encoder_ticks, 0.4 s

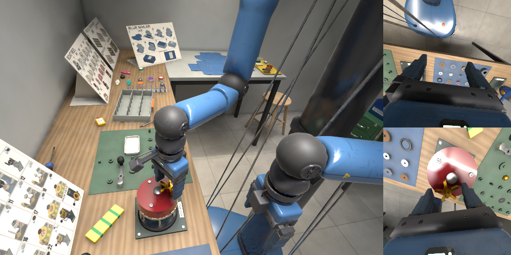R joints -42 2 99 0 -101 -170, 351 33 146, 0 0 -100, 53 -85 0, 68. L joints -10 -47 141 0 -94 10, 159 202 192, 0 0 -100, 0 100 0, 94. Torso joints 845. Base. Camera 407 399 645, -22 -76 -61, -97 21 9
1565,2068,3178,2049,899,118,68,1934,1515,3649,2048,979,2162,94,845,0,0,2048

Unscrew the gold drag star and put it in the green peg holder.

1564,2068,3178,2048,900,465,68,1934,1515,3649,2048,979,2162,94,845,0,0,2048
